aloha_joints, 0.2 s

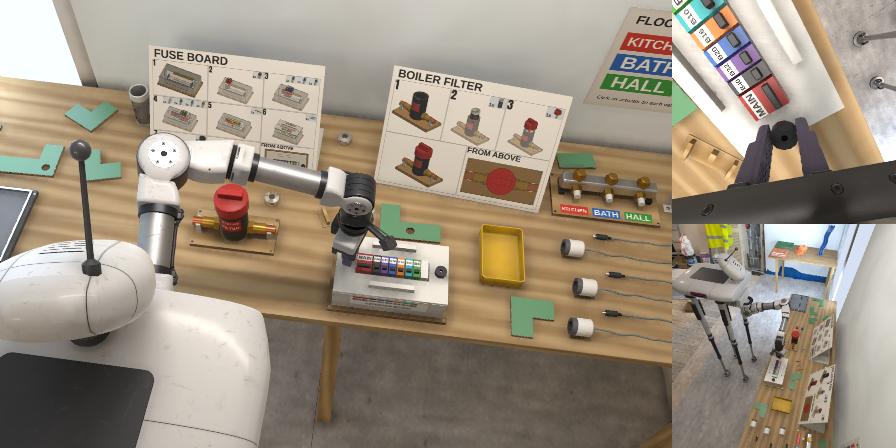R joints -14 107 99 106 76 77 -161, 626 -301 972, 1 0 -100, -95 31 -1, 25. Torso joints 686. Base. Camera -155 -299 2237, 56 3 -83, 12 -99 5
[-0.251, 1.870, 1.726, 1.854, 1.326, 1.342, -2.806, 0.23, 0.686, 0.000, 0.000, 0.000]

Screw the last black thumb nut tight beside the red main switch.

[-0.267, 1.861, 1.743, 1.859, 1.339, 1.327, -2.827, 0.00, 0.686, 0.000, 0.000, 0.000]
